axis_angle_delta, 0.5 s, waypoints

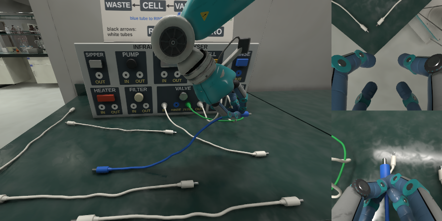R 441 -194 139, 6 -73 -68, -74 42 -52, 0, tips 0 -2 122, 6 0 124, 0 9 123, -10 0 123. L 330 300 332, 0 0 -100, 0 -100 0, 40, tips 0 27 123, 27 0 123, 0 -27 123, -27 0 123. Base. Head -5 26. Camera 168 -7 277, 90 -7 -44, -8 -100 0

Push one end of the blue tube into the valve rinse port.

right position: 0.6 0.5 0.4; rotation: 0.01 -0.30 0.95 0.3; thumb: 0.0 2.0 -1.5; index: -3.4 0.0 -3.0; middle: 0.0 -3.0 -2.5; ring: 2.9 0.0 -2.4
left position: 0.0 0.0 0.2; rotation: -0.30 -0.94 -0.17 0.1; gripper: 4.1; thumb: 0.0 0.0 0.0; index: 0.0 0.0 0.0; middle: 0.0 0.0 0.0; ring: 0.0 0.0 0.0
head: -0.1 -0.1
